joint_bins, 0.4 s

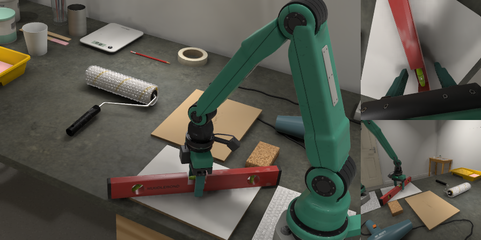R joints -40 17 135 29 137, 240 204 32, 0 0 -100, -99 12 0, 61. Camera -661 573 891, 78 -27 -57, -29 -95 5

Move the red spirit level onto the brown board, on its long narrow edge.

128 128 128 128 128 195
